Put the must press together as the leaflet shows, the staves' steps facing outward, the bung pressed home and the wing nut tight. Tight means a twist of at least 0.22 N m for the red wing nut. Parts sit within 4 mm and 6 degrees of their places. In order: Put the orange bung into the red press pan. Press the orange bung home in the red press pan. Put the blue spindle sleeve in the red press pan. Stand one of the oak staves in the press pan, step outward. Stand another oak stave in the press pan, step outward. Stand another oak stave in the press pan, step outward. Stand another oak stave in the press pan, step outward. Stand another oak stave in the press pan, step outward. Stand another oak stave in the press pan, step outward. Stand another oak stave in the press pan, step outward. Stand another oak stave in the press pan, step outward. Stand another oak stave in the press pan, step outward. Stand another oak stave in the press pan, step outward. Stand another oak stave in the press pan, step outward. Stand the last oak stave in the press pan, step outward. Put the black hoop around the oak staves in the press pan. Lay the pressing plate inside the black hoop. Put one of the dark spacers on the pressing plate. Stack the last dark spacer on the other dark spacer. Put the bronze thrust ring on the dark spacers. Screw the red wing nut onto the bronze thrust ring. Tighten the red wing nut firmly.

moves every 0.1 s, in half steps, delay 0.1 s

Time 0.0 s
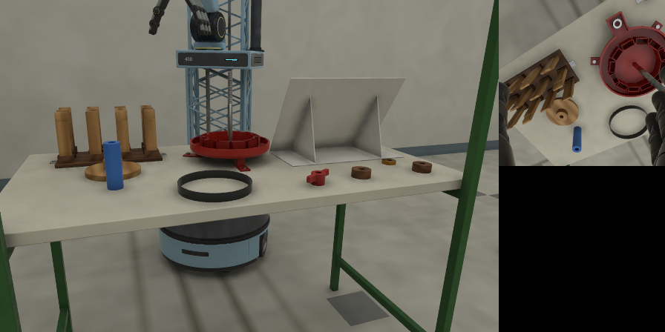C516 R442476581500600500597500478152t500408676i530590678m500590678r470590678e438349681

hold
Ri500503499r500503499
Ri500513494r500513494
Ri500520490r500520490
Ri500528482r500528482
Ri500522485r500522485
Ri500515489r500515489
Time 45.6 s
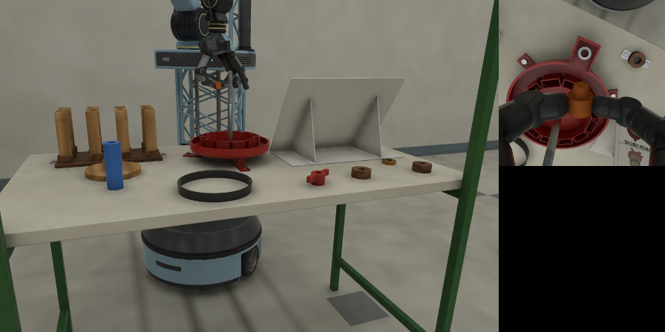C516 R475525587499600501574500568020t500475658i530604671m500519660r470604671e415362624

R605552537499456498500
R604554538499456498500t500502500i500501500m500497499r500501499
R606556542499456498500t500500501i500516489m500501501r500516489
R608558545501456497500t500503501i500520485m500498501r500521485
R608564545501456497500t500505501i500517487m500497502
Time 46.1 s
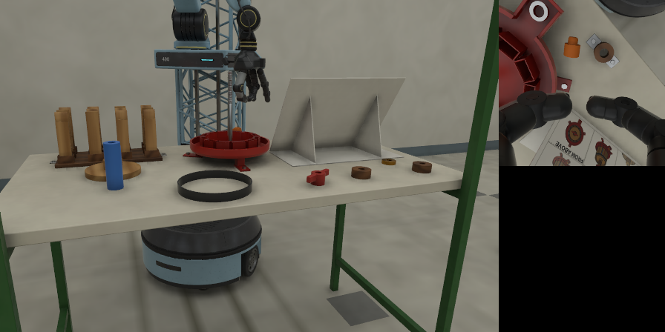C516 R501539597499600500543500590013t500478657i530612667m500515659r470612667e435372607

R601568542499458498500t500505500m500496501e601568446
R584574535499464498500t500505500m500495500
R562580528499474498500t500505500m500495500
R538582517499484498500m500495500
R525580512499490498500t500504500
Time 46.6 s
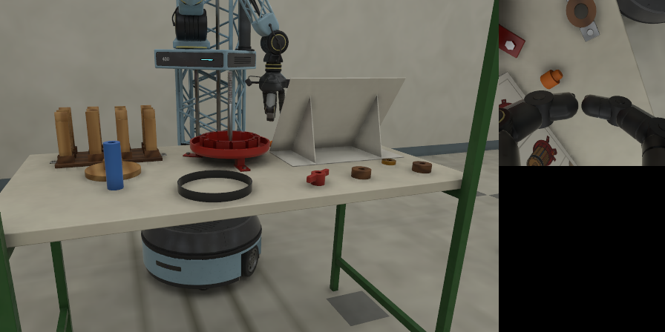C516 R523558606500600500513500599001t500485658i530624657m500509660r470625657e459389594

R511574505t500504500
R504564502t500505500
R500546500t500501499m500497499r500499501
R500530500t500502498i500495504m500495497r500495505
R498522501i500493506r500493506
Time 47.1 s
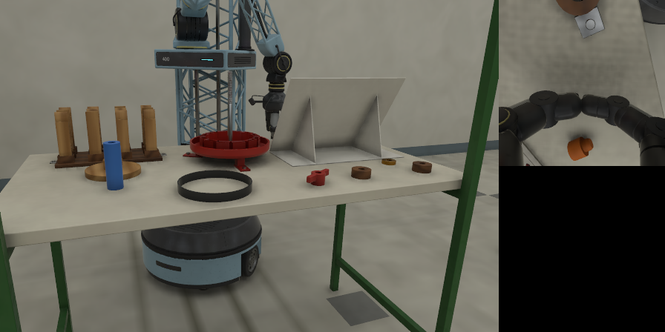C516 R525574607500600500510500599000t500488659i530624657m500508661r470625657e472402589

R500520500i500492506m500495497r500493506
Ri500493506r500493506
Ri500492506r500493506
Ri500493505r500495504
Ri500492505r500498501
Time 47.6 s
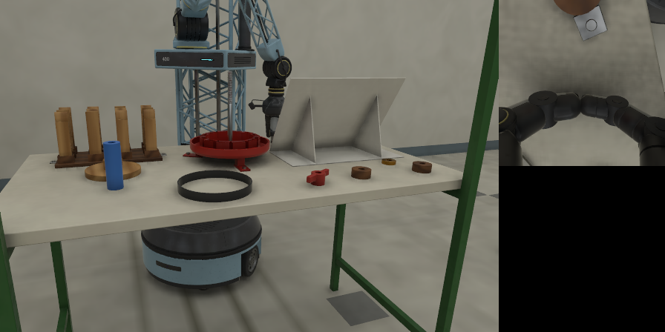C516 R525577607500600500510500599000t500488658i530613666m500507660r470614666e474405588

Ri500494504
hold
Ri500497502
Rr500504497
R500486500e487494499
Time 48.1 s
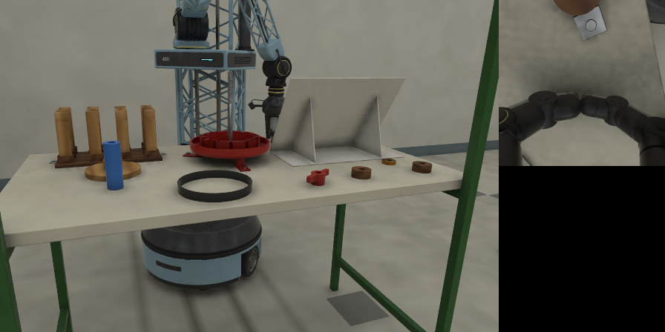C516 R525577607500600500510500599000t500488658i530606671m500507660r470609669e474405588

R504460499500502500500
R520442501500516500500t500500499i500502499m500498498r500504497
R547440505501534502500t500490502i500509494m500510500r500508494
R571452508503552501500t500481501i500516489m500522500
R584464506503562501500t500478500i500515488m500525500r500515488
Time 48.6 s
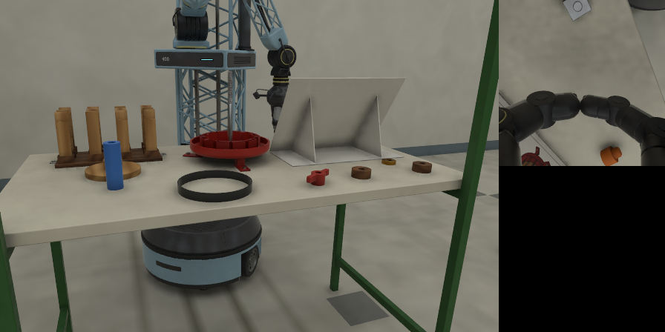C516 R531566608500600500526500597004t500484658i530610668m500511660r470611668e471399591

R586472509503566501500i500511491
R589476510502566499500r500509492
R588478508502564499500i500503497r500504496
R585476508502564499500
R575478507502556499500e542500522
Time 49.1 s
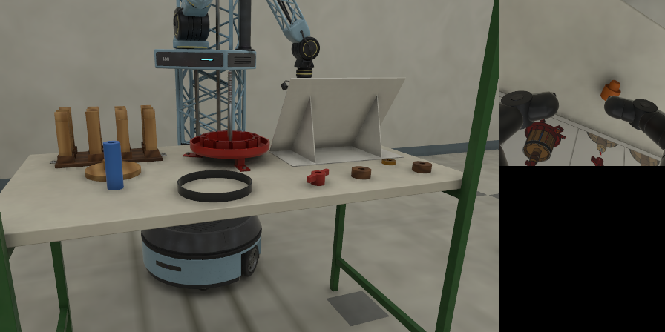C516 R553559610501600502574498567045t500465657i530619662m500533660r470624658e482397597

R559484506499544498500i500503497e532498519
R537490504499526498500i500506495e521500513
R516496502499512498500e510498508
Re501498502
Ri500503497
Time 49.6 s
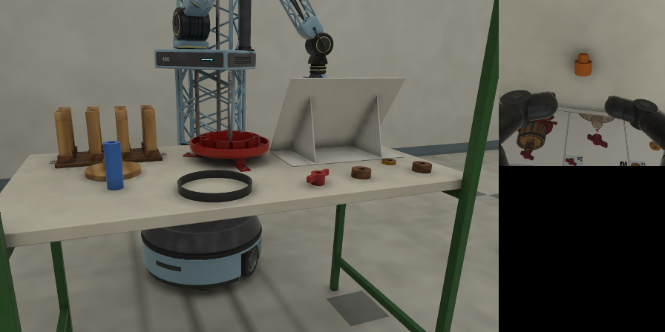C516 R564556611503600501590497544046t500464658i530623659m500533660r470625657e490397601

hold
Rm500501501
Rt500494507m500507507
Rt500477518m500525517
Rt500456519m500544518
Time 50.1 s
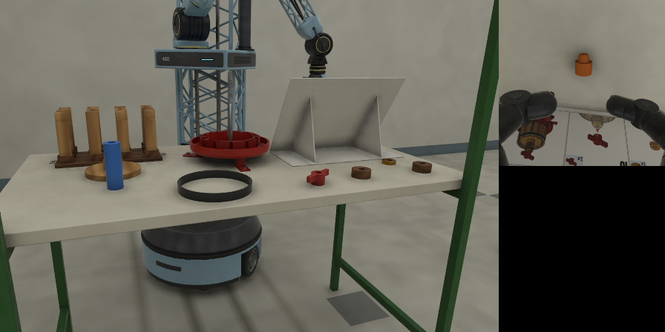C516 R564556611503600501590497544053t500461661i530624657m500538664r470625657e490397601

Rt500456513m500547510
Rt500464502m500532502
Rt500480497m500515498
hold
hold
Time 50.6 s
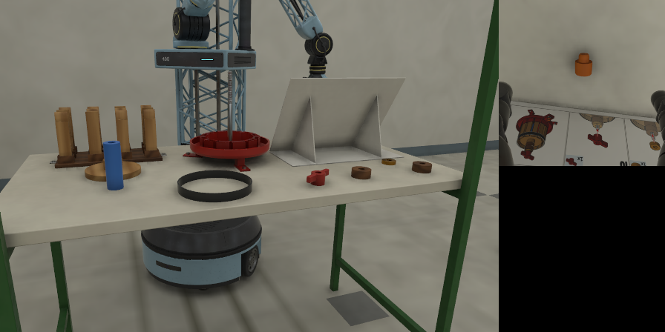C516 R564556611503600501590497544152t500409677i530624657m500589678r470625657e489397601

R500504500t500500499m500498500
R500508500t500504500m500494500
R500512500t500508500m500491500
R500512500t500510500m500490500
R500512500t500511500m500490500
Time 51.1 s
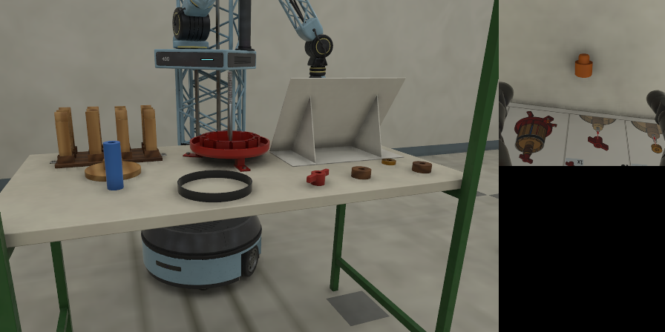C516 R564558611503600501590497544145t500414676i530624657m500582678r470625657e490398601

R500512500t500510500m500490500
R498512501t500508500m500489500
R498512501t500506500m500489500
R500512500t500506499m500488500
R500512500t500507499m500489500
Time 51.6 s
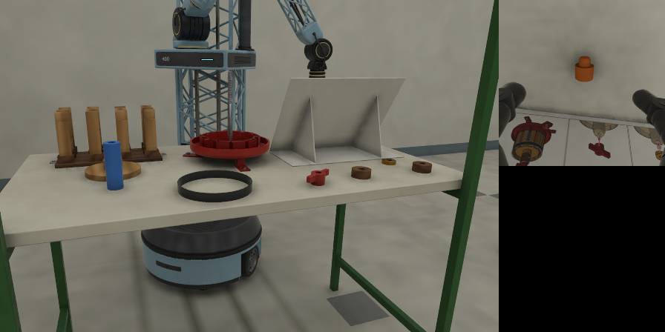C516 R564561611503600501590497544116t500426676i530624657m500566678r470625657e492400601

R500512500t500508500m500488500
R498510501t500508500m500488500
R498506501t500509500m500488500
Rt500509500m500488500
Rt500509500m500489500
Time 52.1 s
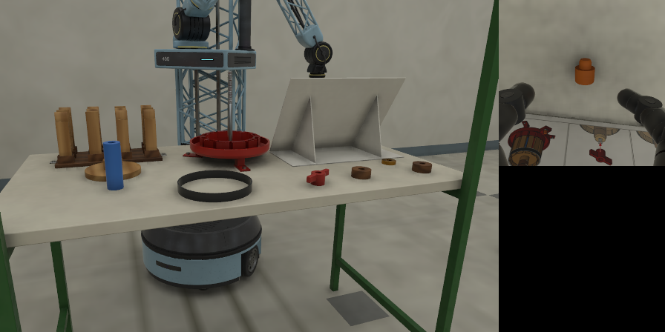C516 R564564611503600501590497544088t500437676i530624657m500548678r470625657e493402600

Rt500509500m500488500
Rt500510500m500488500
Rt500509500m500495500
Rt500510500m500495500
R500500500t500511500m500496500
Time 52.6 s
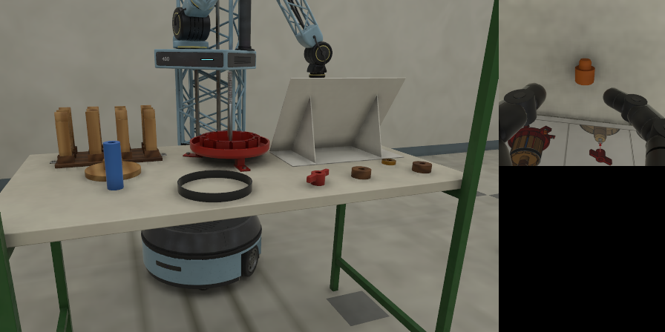C516 R564564611503600501590497544061t500450676i530624657m500534678r470625657e493402600

Rt500512500
Rt500512500m500498500
Rt500501500m500497500
Rt500503499i500497503m500493498r500497503
R500502500t500503500i500501500m500499500r500500501
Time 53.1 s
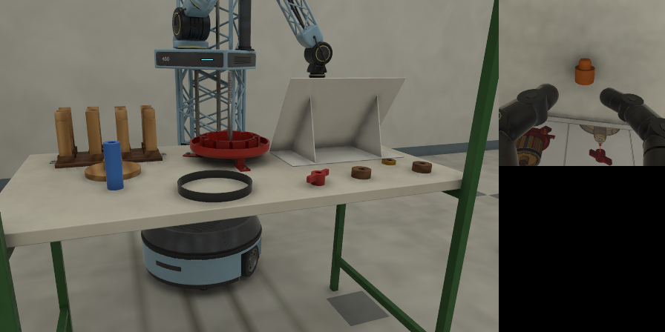C516 R564564611503600501590497544044t500462676i530624657m500529678r470625657e493402600

R501506504t500505500m500502500
R500512507500498500500t500505500i500501499r500501499
R500514507t500501500m500499500
R499514506500498500500t500503499i500498502m500493499r500498501
R500512507500498500500t500501500i500501499m500501500r500502498
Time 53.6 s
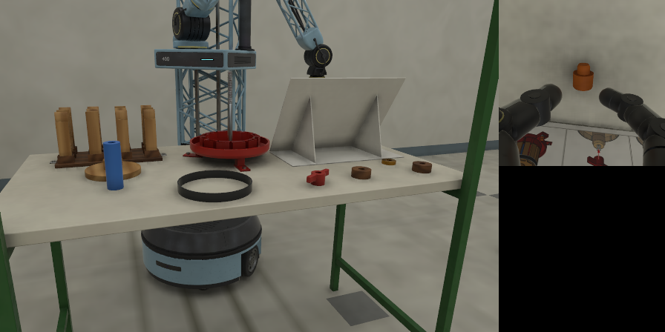C516 R564566612503600501589497545039t500466676i530623658m500529678r470622659e495403600

R500514507t500502500i500502498r500504496
R500514507500498500500r500505496
R501516504r500505496
R499518503i500503497
R498522501t500502500i500502498m500498500
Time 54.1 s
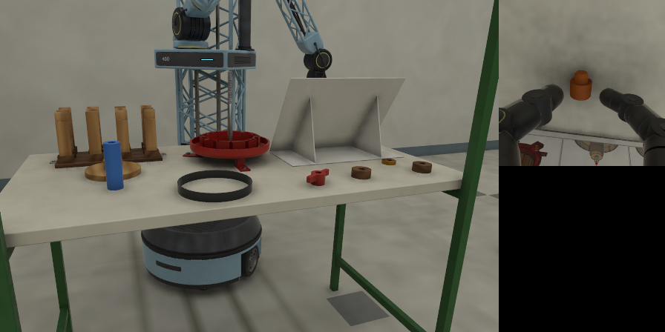C516 R564570614503600501588497546039t500468676i530622659m500530678r470624658e497405601

R500522500t500505500m500496500r500501499
R500518500t500507500m500493500
R500510500t500505500m500491500
Rt500504500m500496500
Rt500504500m500496500
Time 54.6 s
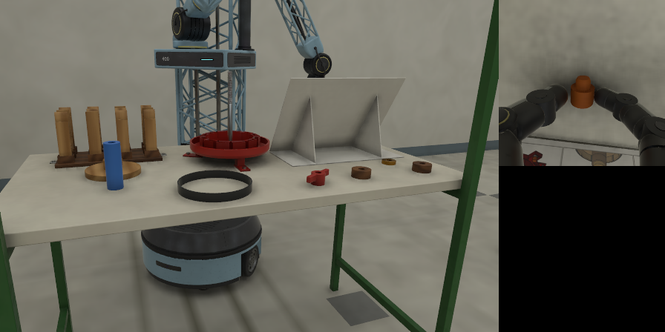C516 R564573613502600501589498546027t500472676i530622660m500523678r470623659e500408601

R502506503t500504500m500497500
Rt500504500
Rt500499500m500501500
Rt500503499i500502498m500496499r500501499
Rt500506498i500499501m500492497r500497502
Rt500508498i500494505m500489496r500493506
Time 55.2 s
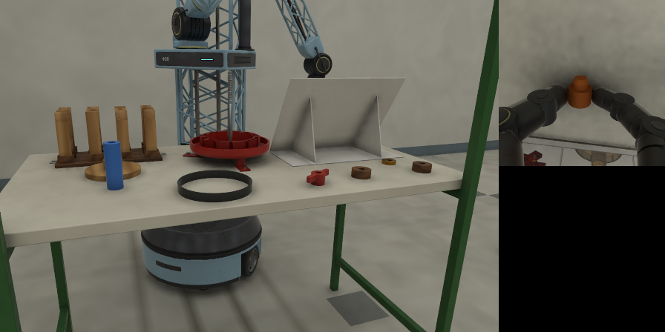C516 R564573613502600501589498546024t500473676i530621660m500521678r470623659e500408601

Ri500492506r500491507
Ri500491507r500493505
R501504502i500493505r500494504
R501498502i500493505r500494504
R498490501502496499500i500496503r500493504
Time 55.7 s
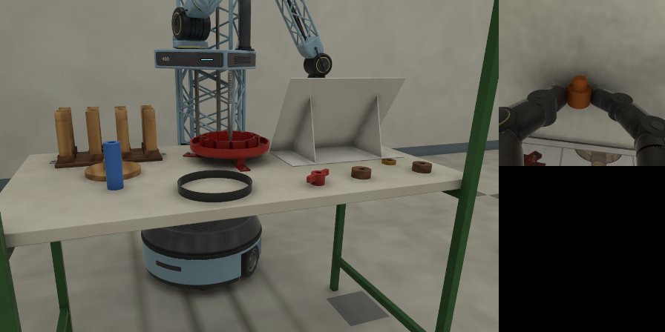C516 R564573613502600501589498546021t500474675i530612667m500518677r470611668e500408601

R489476498502490499500i500496502r500493504
R471468493502478499500i500499500r500495503
R446476488501462497500t500507498r500495503
R426492487502446499500
R415500485500438500500
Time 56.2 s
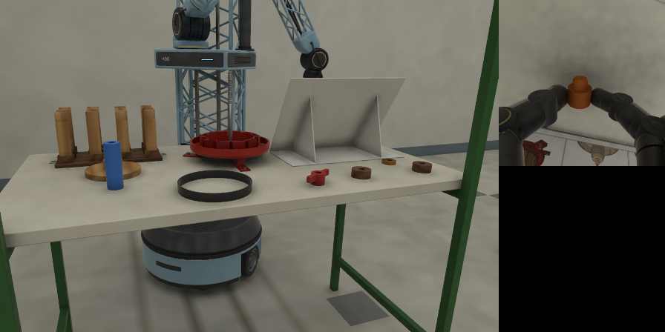C516 R559569613503600502581497559021t500474675i530602674m500518677r470603673e493404598

R413500482500436500500
R413498482500436500500
R414498484500436500500
R419500485500440500500e432500474
R433504487500450500500
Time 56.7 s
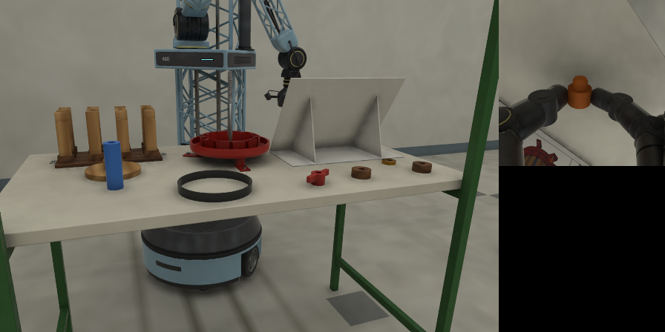C516 R537569608502600503537497593021t500474675i530602674m500518677r470600675e476402591

R453514491501466502500
R473522496501480502500
R488528501
R496524501
hold
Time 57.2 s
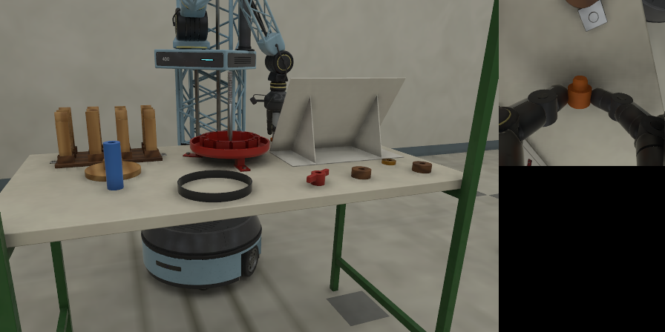C516 R527572606500600504510496599021t500474675i530602674m500518677r470600675e468404587

R500504500
R500504500500500500500
hold
hold
R500502500t500505499i500506497m500492498
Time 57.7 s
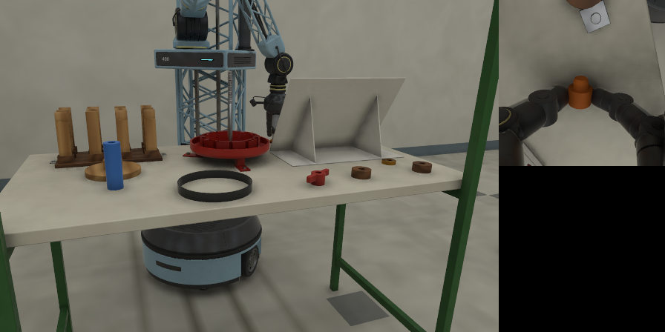C516 R527574606500600503510497599021t500475675i530602674m500519677r470600675e470405587

R500500500t500502500i500502499m500496499
R500496500t500499500i500499500m500500499
R500492500501500502500m500500499
R502484499502498511500t500499500m500501500
R503476498506496523500m500501500
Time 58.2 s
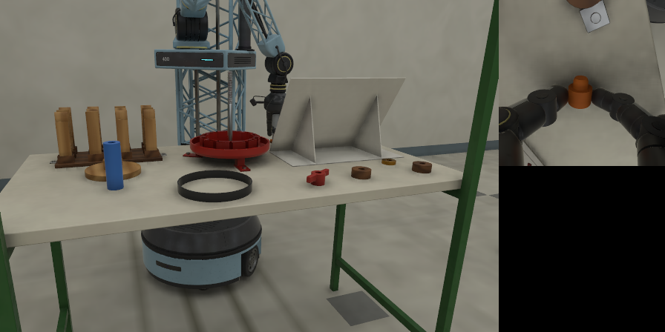C516 R527573606500600503510497599023t500473675i530601674m500520677r470600675e469404587

R508480497509494538500t500497500i500505498m500504501r500504497e532532493
R509490499513492551500t500493500i500509495m500509500r500509494e564552495
R512498499514492560500i500514491r500515491
R512500499512492564500t500496500i500515489m500506500r500516489
R510500500510492568500t500499500i500512491r500514490
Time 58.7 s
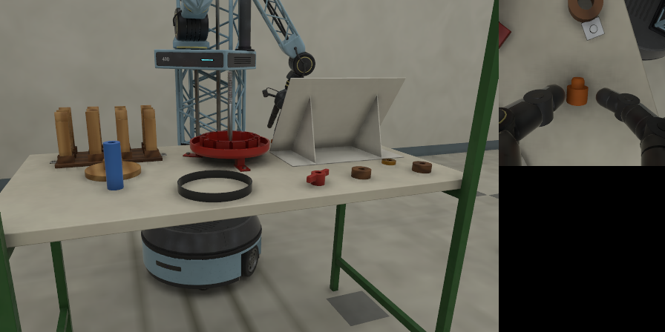C516 R527569605467594510506492599036t500468676i530610669m500527677r470608669e479413586

R510502500508492572500i500509492r500505495
R512504499507494570500i500505495r500505496
R509504499503496558500i500504496r500505496e614596546
R506502501500496543500i500503497
Rr500505496
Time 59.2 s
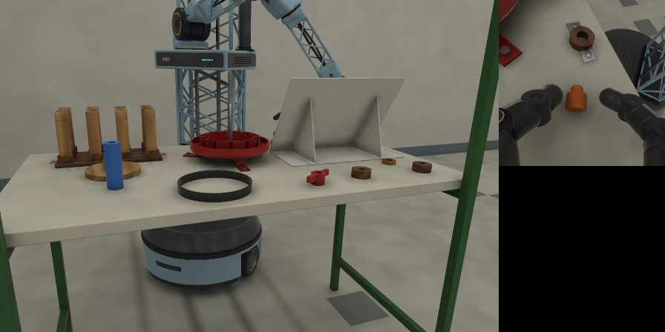C516 R529569605423562514507487599039t500467676i530622659m500530677r470619662e507437592

Rr500504496
hold
R499500503498500501500
R501500502
R499500498
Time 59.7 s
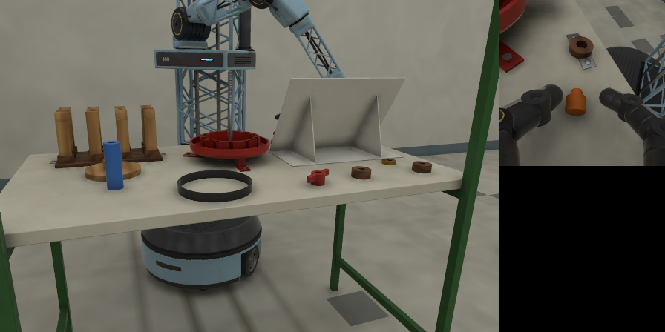C516 R529569605417554512507489599039t500467676i530624657m500530677r470624657e513442595

R501506497
R502514496
R502520496
R501520497
R499520498t500504500m500497500
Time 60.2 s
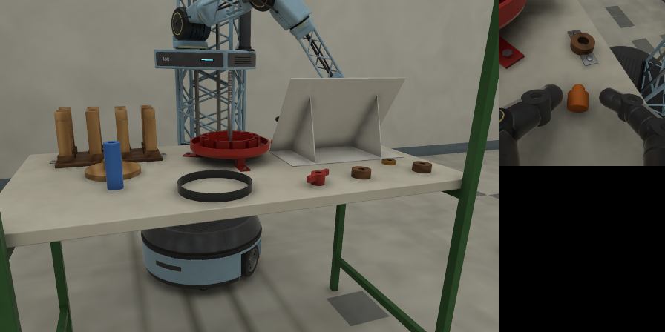C516 R529571605417554512507489599039t500467676i530624657m500530677r470625657e514444596

R498520501
R498514501t500504500m500496500
Rt500500501m500499500
Rt500504499i500498502m500495499r500497502
Rt500508498i500495504m500489497r500493506
